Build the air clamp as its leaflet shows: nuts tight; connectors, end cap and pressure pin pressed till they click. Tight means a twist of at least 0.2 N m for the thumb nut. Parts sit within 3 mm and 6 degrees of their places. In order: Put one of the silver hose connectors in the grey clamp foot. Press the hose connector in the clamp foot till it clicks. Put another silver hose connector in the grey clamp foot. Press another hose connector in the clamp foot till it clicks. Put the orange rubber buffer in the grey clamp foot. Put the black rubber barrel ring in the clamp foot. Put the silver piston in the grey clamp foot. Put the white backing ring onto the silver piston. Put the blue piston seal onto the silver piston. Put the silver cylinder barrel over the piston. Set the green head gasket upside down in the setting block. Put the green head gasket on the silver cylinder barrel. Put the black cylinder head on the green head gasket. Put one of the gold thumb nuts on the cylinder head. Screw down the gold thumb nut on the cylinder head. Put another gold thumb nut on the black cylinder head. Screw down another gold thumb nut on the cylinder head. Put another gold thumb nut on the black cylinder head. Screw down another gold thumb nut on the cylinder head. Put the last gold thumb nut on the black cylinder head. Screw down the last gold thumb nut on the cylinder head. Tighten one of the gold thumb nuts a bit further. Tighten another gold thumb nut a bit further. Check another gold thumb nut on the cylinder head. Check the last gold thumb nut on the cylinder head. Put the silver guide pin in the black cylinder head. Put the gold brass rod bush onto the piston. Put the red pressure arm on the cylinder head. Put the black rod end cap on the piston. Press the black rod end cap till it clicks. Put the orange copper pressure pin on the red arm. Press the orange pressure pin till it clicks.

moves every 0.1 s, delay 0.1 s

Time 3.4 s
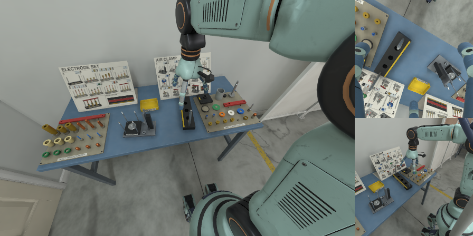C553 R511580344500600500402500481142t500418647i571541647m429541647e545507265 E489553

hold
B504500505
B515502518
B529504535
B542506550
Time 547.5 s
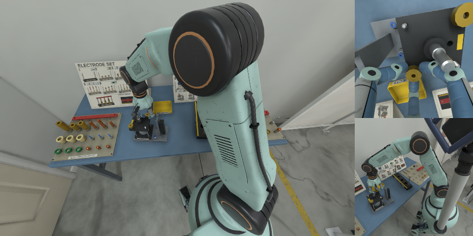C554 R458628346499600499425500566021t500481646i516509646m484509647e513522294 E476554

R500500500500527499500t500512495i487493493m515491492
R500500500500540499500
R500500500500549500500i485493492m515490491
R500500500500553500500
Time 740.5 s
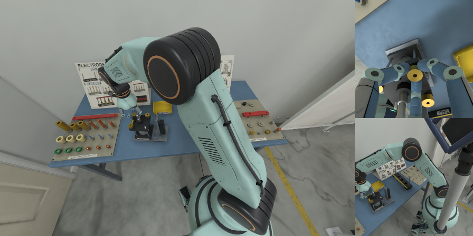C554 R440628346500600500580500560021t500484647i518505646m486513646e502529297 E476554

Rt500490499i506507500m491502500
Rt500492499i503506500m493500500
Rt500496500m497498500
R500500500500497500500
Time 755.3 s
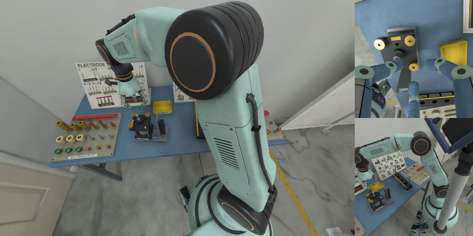C554 R452608348500600501561499579040t500472646i525513646m476514647e513520291 E476554

R549501508499493499500
R550500508500493499500
R550499508500492499500
R552499508500492499500
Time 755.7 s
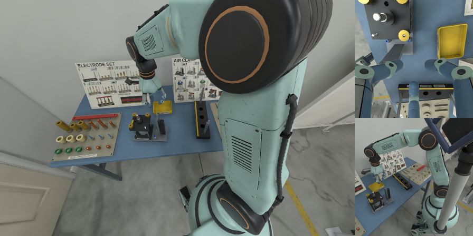C554 R473608351500600500552500585040t500472646i524514646m476514647e524515287 E476554

R553501507500493499500
R552501505500493499500
R550500504500492499500
R548500505500492499500
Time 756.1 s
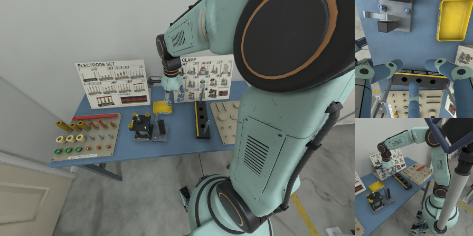C554 R496608354500600500542500591040t500472646i524514646m476514647e533511283 E476554

R547499507500493499500
R548502508500492499500
R550505507500491499500
R550509502500491499500
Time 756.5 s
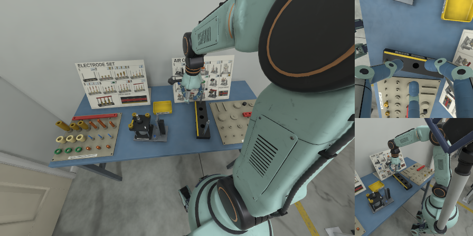C554 R517608357500600500530500595040t500472646i524514646m476514647e538510281 E476554

R549513496500490499500
R547515493500489499500
R544515492500489499500
R544515493500489499500
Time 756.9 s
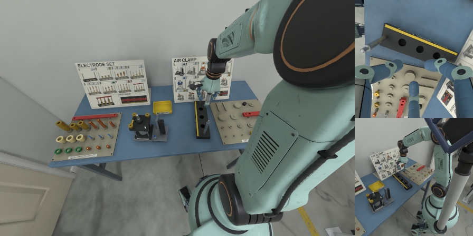C554 R539613356500600500515500599040t500472646i524514646m476514647e541509280 E476554

R547515494500489499500
R547516493500489499500
R547516492500490499500
R546515489500493499500
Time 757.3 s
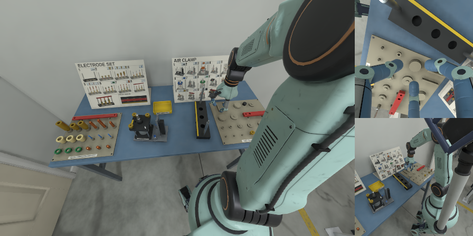C554 R559620353500600500498500600040t500472646i524514646m476514647e545510282 E476554

R545514484
R546515481
R547515480
R546516480
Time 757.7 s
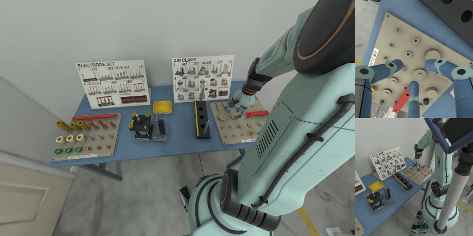C554 R579626347500600500492500600040t500472646i524514646m476514647e550510284 E476554

R544517480
R543516482
R544515483
R539516486
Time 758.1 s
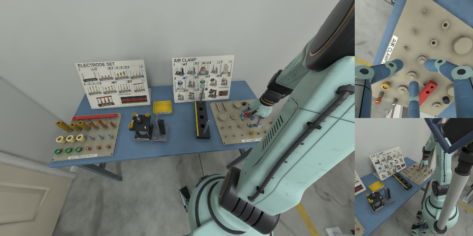C554 R601634338500600500492500600040t500472646i524514646m476514647e561513289 E476554

R530519490
R518523495
R507526498
R501525499
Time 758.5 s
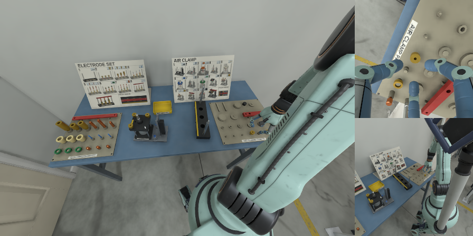C554 R612642334500600500492500600040t500472646i524514646m476514647e568516293 E476554

R500522499
R500517499
R499513500
R499507501
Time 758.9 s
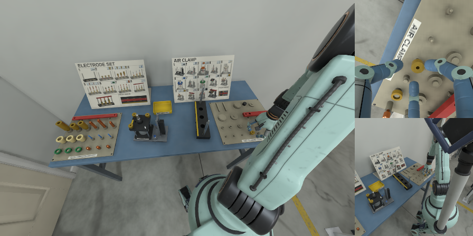C554 R613651333500600500492500600040t500472646i524514646m476514647e572520298 E476554

hold
R500501500
hold
hold
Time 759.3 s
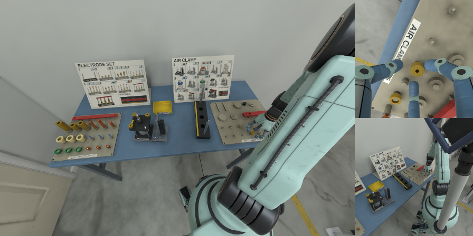C554 R612653334501600500492500600040t500472646i524514646m476514647e573521299 E476554

hold
hold
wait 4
R499501502500500501500
R498502503
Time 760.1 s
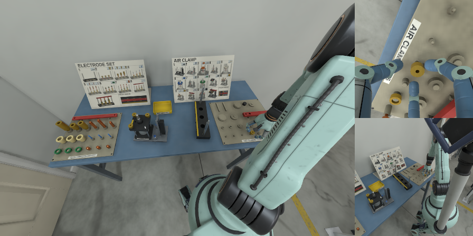C554 R612653334501600500492500600040t500472646i524514646m476514647e573521299 E476554

R499504503
R499505503
R499506502
R500505501
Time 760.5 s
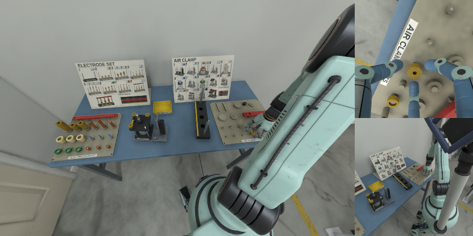C554 R612655335500600500492500600040t500472646i524514646m476514647e574522300 E476554

R500503500
hold
hold
Rt500504500i497498500m505497500
hold
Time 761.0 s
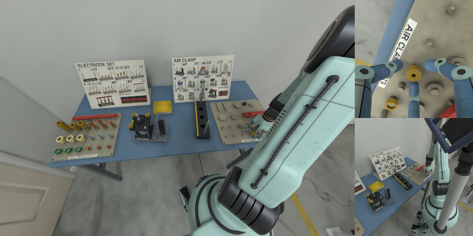C554 R611656335500600500492500600040t500472646i524514646m476514647e574523301 E476554

Rt500504500i497498500m505497500
Rt500504500i496498500m505497500
Rt500504500i497498500m505497500
Rt500504500i496498500m505497499
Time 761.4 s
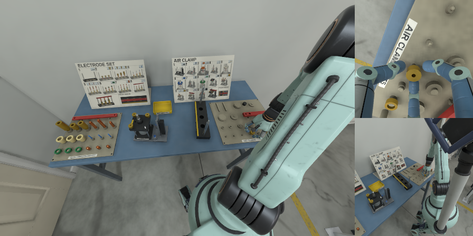C554 R612656335500600500492500600030t500477646i520512646m481511647e574523301 E476554

Rt500504500i496498500m505497499
Rt500504500i496498500m501499499
Rt500499500i496497500
Rt500505497i494496497m508495496
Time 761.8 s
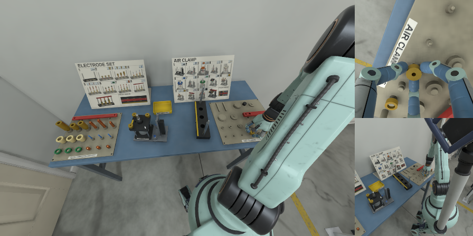C554 R612656335500600500492500600022t500481647i517510647m484509647e574523301 E476554

Rt500511495i488493493m515491493
Rt500513495i487492492m516491492
Rt500512495m514492492
hold
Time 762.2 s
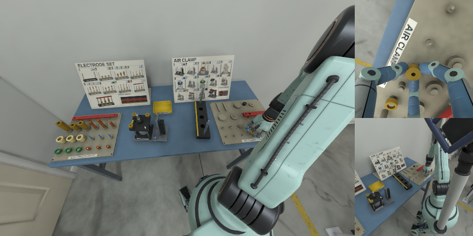C554 R612656335500600500492500600019t500481646i515510646m486508646e574523301 E476554

hold
hold
R499499500
R499497500
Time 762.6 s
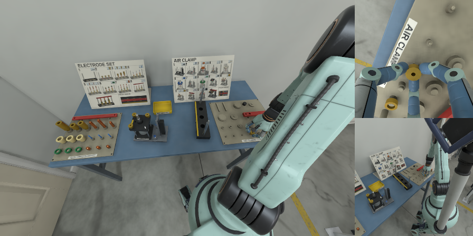C554 R612656335500600500492500600019t500481646i515510646m486508646e574523301 E476554

R500494500
R500492500i489491494m513492493
R500489501i489491493
R499486501
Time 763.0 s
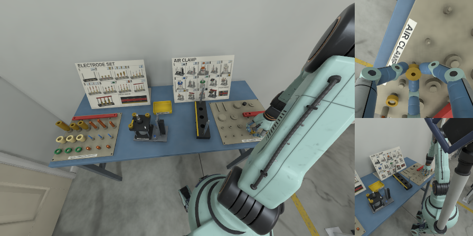C554 R611654335500600500492500600019t500481646i515509646m486508646e573522300 E476554

R499480500
R499473500
R495469503
R489468508
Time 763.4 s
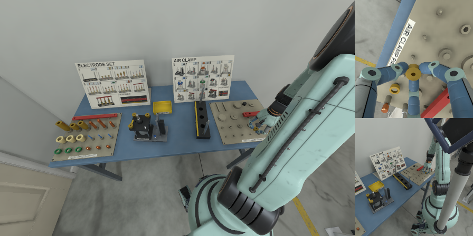C554 R611644335500600500492500600019t500481646i515509646m486508646e569518295 E476554

R479472516
R471477522
R468479526
R468479526t500513494i487490492m514490492
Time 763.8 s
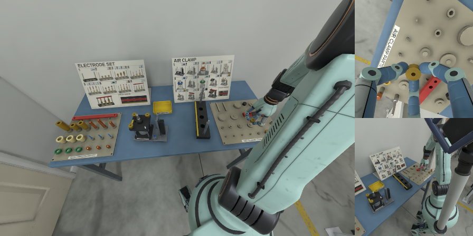C554 R601632343500600500492500600019t500481646i515509646m486508646e561514290 E476554

R467479526t500515493i485489491m516489491
R465480525501499501500t500517492i483488489m518488489
R461483520501495501500
R457485513500491501500
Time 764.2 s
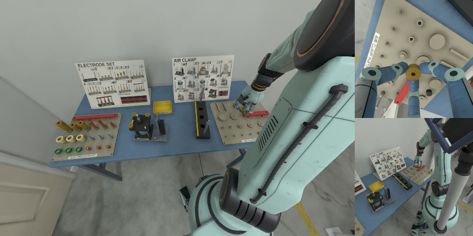C554 R586623354500600500491500600018t500481646i515509646m487508646e554512289 E476554

R454488506500488501500
R453490502500487501500
R453490502500486501500
R452489503500486501500
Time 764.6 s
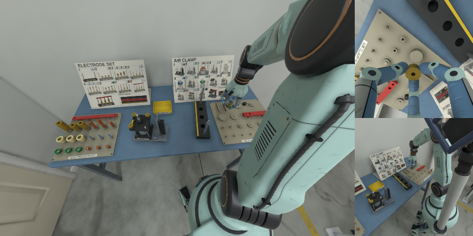C554 R565618356500600500473500596018t500481646i515509645m487508646e547510285 E476554

R453489504500486501500
R455491504500486501500
R455490505500487501500
R454489505500487501500
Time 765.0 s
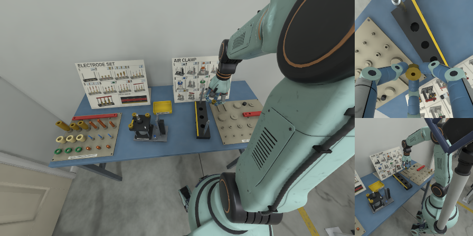C554 R545613358500600500453500588018t500481646i515509645m487508646e543509281 E476554

R452489504500486501500
R451490502500486501500
R453491496500487500500i484487490m517489490
R455492490500487501500
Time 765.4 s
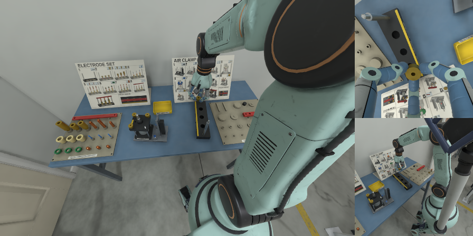C554 R524609359500600500436500577018t500481646i515509645m487508646e539510281 E476554

R456494483500487501500
R457496479500488501500
R456498478500488501500
R456499479500487501500
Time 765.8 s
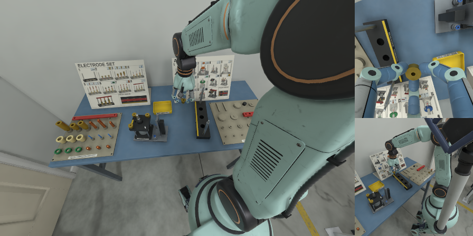C554 R504606351500600500423500564018t500481646i515509646m487508646e537509278 E476554

R457499479500487501500
R458499480500488501500
R458499480499488501500t500517491m516488490
R457500480499488500500
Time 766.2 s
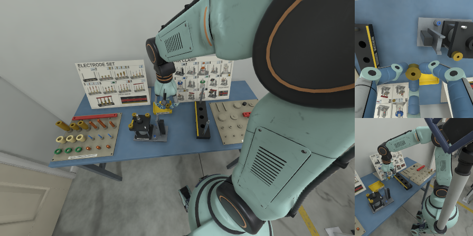C554 R485606342500600501412500547018t500481646i515509646m487508646e534509277 E476554

R457500480500488500500
R459500480500488501500
R463500481499489501500
R468502484499490501500
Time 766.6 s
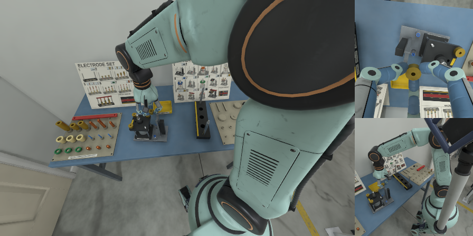C554 R465606332500600500404500529018t500481646i515509646m487507646e526511279 E476554

R477508488500493501500
R485514492500495501500t500515493i487488492m513490492
R492518495t500513494i489489494m511491494
R496520498i490490494m510491494
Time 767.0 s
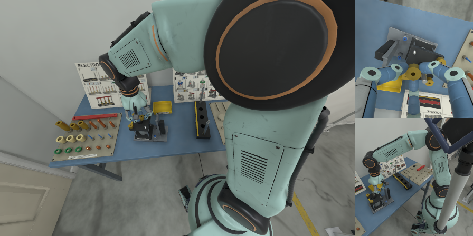C554 R458610328500600500402500521018t500481646i516509646m487508646e522512280 E476554

R498518500
R499515500
R500512500
R500508499
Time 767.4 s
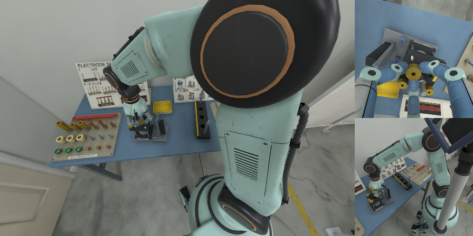C554 R457618328500600500402500521019t500481646i516509646m486507646e519514282 E476554

R501505499
hold
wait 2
R500501501
R500503501
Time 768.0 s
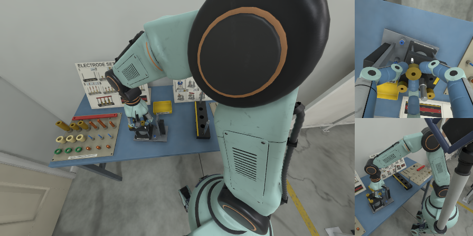C554 R457619327499600500402499521019t500481646i516509646m486507646e519514282 E476554

R501505501
R502506501499500499500
R501507500
R500507500
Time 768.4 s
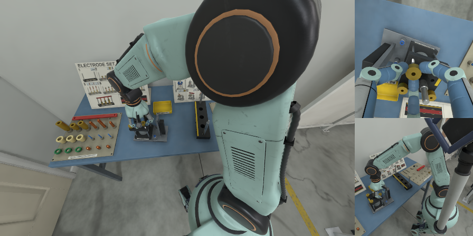C554 R458622328500600499402500521019t500481646i516509646m486507646e517515284 E476554

R500505500
R501503500
R501502500
hold
